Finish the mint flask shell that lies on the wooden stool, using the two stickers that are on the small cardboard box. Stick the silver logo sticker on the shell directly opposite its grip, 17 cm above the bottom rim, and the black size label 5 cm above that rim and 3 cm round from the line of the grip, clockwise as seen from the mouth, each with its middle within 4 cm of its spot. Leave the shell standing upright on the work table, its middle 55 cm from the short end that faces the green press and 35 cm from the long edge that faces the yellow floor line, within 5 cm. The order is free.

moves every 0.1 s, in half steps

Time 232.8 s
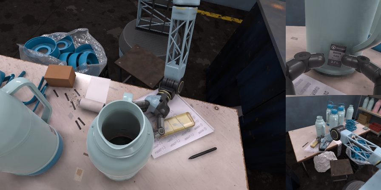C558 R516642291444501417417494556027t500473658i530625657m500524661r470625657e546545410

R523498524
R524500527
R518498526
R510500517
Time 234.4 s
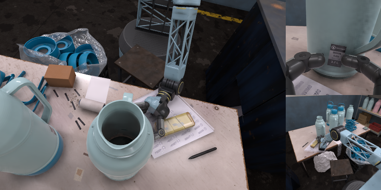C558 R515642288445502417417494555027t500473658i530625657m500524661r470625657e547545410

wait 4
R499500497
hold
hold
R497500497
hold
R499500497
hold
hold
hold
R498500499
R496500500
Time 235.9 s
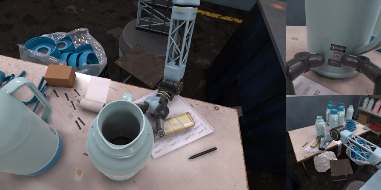C558 R515642288445502417417494555027t500473658i530625657m500524661r470625657e547545410

hold
hold
hold
R500500500
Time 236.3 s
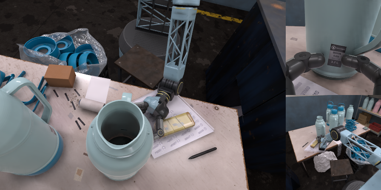C558 R514642288444502417417494555027t500473658i530625657m500524661r470625657e547545410

R501500503
hold
hold
R502500501
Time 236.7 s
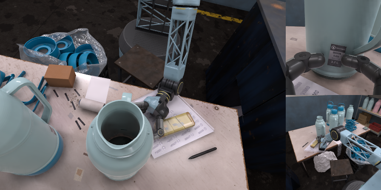C558 R515642289444501417417494556027t500473658i530625657m500524661r470625657e547545410

hold
hold
hold
R508500512i500501499
R516500526
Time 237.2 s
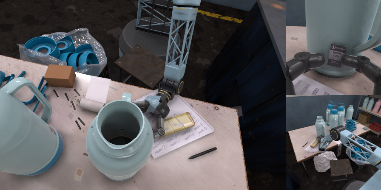C558 R516642290444501417417494556027t500473658i530625657m500524661r470625657e547545410

R522500532
R522500532
R518500526
R512500518
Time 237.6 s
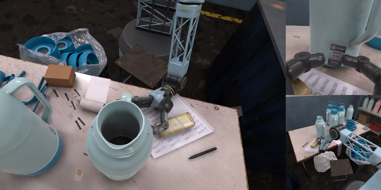C558 R520642296444501417417494556028t500473658i530626656m500524661r470625657e549541410

hold
hold
R500498500
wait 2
R500500500
Rt500503500i500499501m500496499
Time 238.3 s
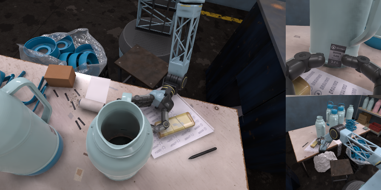C558 R520642297444501417417494556027t500473658i530626656m500524661r470625657e550541410

Rt500505500m500494499
hold
Rt500504500m500497500
Rt500499500i500498501m500499500r500499501
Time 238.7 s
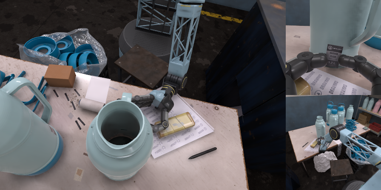C558 R520642297444501417417494556018t500478658i530625657m500519660r470625657e550541410

Rt500499500i500497502m500499500r500498502
Rt500499500i500496503r500497503
Ri500496503
Rt500501500m500499500r500498502
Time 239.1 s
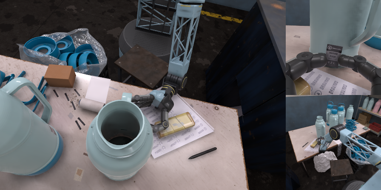C558 R520642297444501417417494556018t500477658i530620660m500518660r470622659e550541410

Ri500497503
Rr500499501
hold
Rt500501500
hold
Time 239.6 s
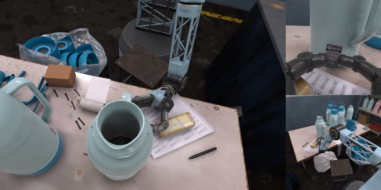C558 R520642297444501417417494556016t500478658i530618662m500517660r470621660e550541410

hold
R485504494
R472506484
R468506479i500501499
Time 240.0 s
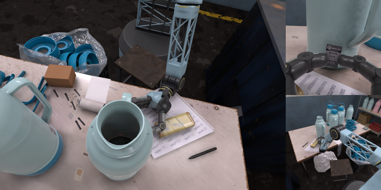C558 R517643295444501417417495556016t500478658i530618663m500517660r470621660e548542410

R477504476r500500499
R483504478i500502498r500501499
R486504481
R489502485i500502498m500501500
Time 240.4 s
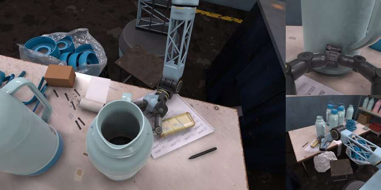C558 R513643290444502417417495556016t500478658i530620661m500517660r470619662e546545410

R494502489
R498500495i500502499r500504497
R499500497
Rm500499500
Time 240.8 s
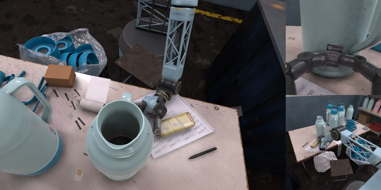C558 R513643289444502417417495556017t500478658i530623659m500518660r470622660e545546410

Rr500500499
Rr500498501
Rr500497503
hold
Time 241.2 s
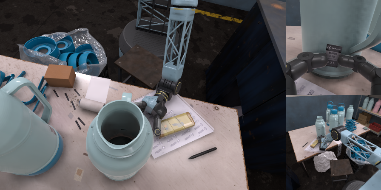C558 R513643289444501417417494556016t500478658i530622660m500517660r470621660e545546410

hold
R498500499r500501499
Ri500500499m500501500
R499500497i500501499r500503497
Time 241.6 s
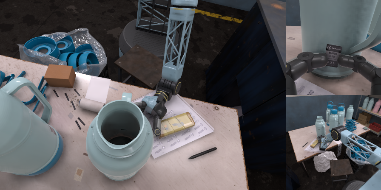C558 R512643289444501417417494556016t500478658i530621661m500517660r470620662e545546410

R499500497
Rr500504497
hold
Ri500502498m500499500r500504497
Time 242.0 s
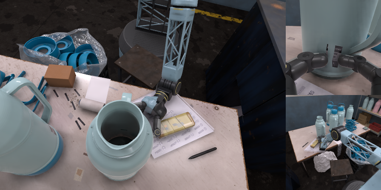C558 R512643289444501417417494556016t500478658i530620661m500518660r470622660e545546410

Rr500501499
hold
Rt500501500i500505496m500501500r500503497
hold
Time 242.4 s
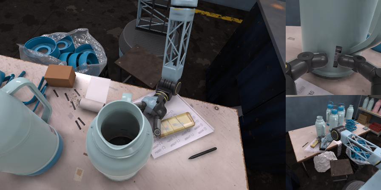C558 R512643289444501417417494556016t500478658i530620661m500517660r470621661e545546410

Rt500502500m500502501
Ri500504496
Rr500504496
Ri500503497
R499500502i500505496r500504496
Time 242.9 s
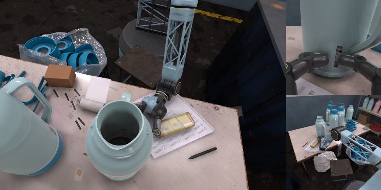C558 R512643289444501417417494556015t500480658i530621660m500518660r470622660e545546410

R501500503r500503497
R501500503i500503497m500501500
hold
R501500503t500499500
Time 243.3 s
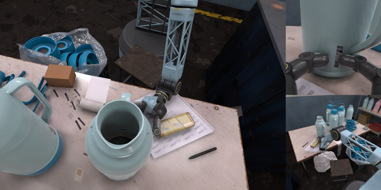C558 R512643289444501417417494556016t500480658i530625657m500519660r470621660e545546410

hold
Rr500503497
hold
Rt500496500m500503500
R500500500r500503497
R499500497t500495500m500504500
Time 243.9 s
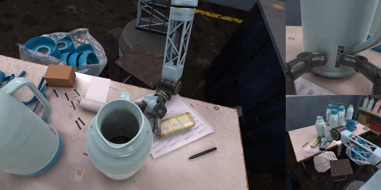C558 R512643289444501417417494556021t500477658i530625657m500521660r470620662e545546410

hold
R500500500m500502500r500503497
hold
Rr500503497
Rr500507494
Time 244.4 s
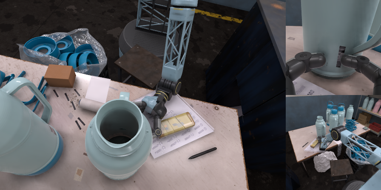C558 R512643289444501417417494556025t500474658i530625657m500523660r470617663e545546410

Rt500501500m500499500
R500500500498500499500
R499500502497498497500
R499500502496496494500t500501500
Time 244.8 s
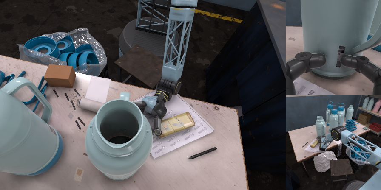C558 R512643289444501417417495556024t500475658i530625657m500523660r470624658e545546410

R497500501494496493500m500499500
R497500501494496493500t500501500
R497500503495496491500
R497500503495496491500
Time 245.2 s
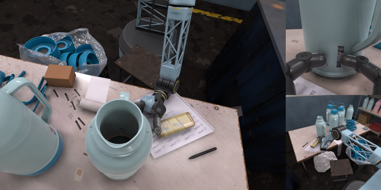C558 R512643289447501415415502553023t500476658i530625657m500522660r470625657e543545410

R497500503495498491500
R497500501496498494500
hold
hold
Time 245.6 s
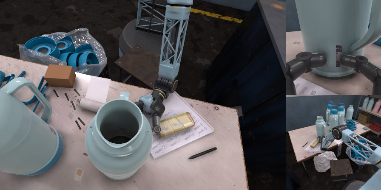C558 R512643290448501415415508552022t500476658i530625657m500521660r470625657e541545410

hold
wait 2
R500498500499500497500t500497500m500504500
R500498500498500495500t500496500m500505500
hold
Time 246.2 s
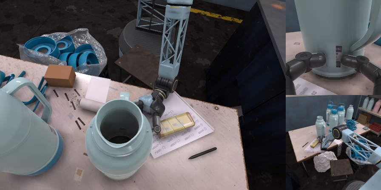C558 R512643290448501414415510552026t500474658i530625657m500524660r470625657e541544410

R500500500497500497500
R500500500497500497500
R499500502497500497500
hold
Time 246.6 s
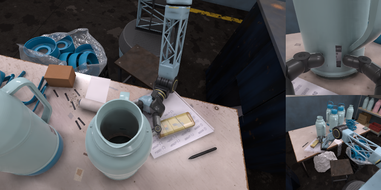C558 R512643290448501414415513551031t500472658i530625657m500526660r470625657e541545410

hold
hold
R509498514
R520496532
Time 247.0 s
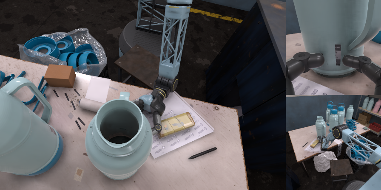C558 R512643291448501414415513551031t500472658i530625657m500526660r470625657e541544410

R530490549
R532486554
R522490537e514472501
R507496514e511490500
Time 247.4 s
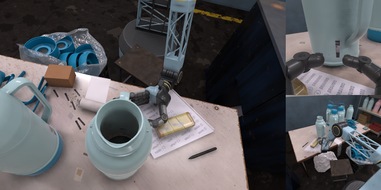C558 R518640301449501414415513551031t500472658i530625657m500526660r470625657e543537411

R499502502500500500500
hold
R502494501t500499500
R510474506504506501500t500496500m500504500
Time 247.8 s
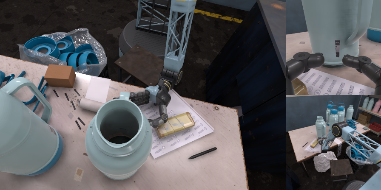C558 R518640301448501414415513551031t500472658i530625657m500526660r470625657e544536411

R523448513507510503500t500492501m500507500
R535422520510514502500t500489504m500510504
R541410523512518503500t500488509m500512509
R543398517514522503500t500488513m500511513
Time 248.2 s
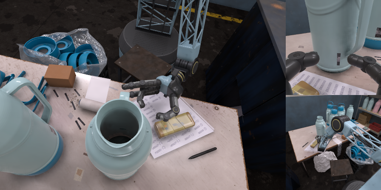C558 R526624305440506421421507561054t500461663i530625657m500538666r470625657e548521413

R538394507514524501500t500489514m500508512
R530392495513524499500t500489510m500508508
R524390482510526497500t500490505m500511505
R515392467508526497500t500489502m500513503
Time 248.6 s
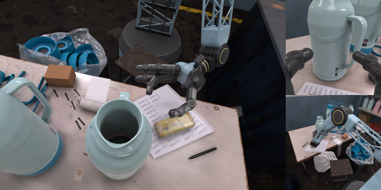C558 R531604304429512431431502572076t500448675i530625657m500548677r470625657e552505418

R510396454506526496500t500489500m500514501
R503398449504526495500t500488500m500513501
R504400448505526493500t500488500m500512500
R499402448505524493500t500487500m500512500
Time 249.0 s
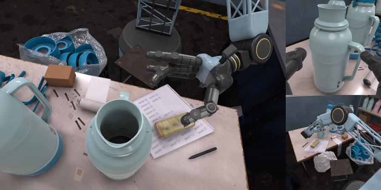C558 R532580293416519448447501585109t500433676i530625657m500566678r470625657e555502419

R497408447502524494500t500488500
R485426451501522496500
R471446454501518498500
R453468462500514500500t500499500m500501500
